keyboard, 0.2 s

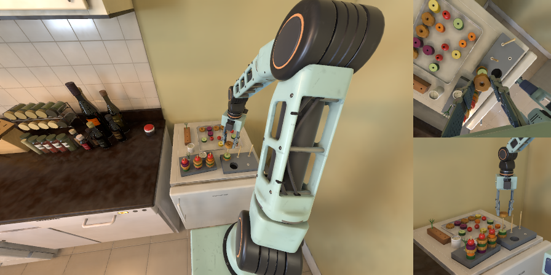R 123 547 496, 0 100 0, 85 0 -52, 44. Base. Camera 718, 0 72 70, 100 0 0

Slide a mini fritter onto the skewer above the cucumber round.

> f9 s1 x5
